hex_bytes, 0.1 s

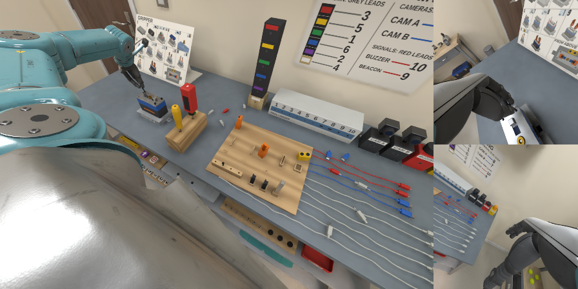R 546 161 -164, 0 100 0, 71 0 71, 96, tips 15 -12 123, 21 106 124, 4 106 125. L -344 428 673, 28 96 5, 83 -21 -52, 2, tips 15 -39 124, 24 -54 125, 7 -57 125. Base. Head 45 52. Camera 566, 0 79 61, 100 0 0

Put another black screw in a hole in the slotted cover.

80080080080080080000080080080080080080080080080080081180687D7F5814FFF800800800800800800800800800800800800800800
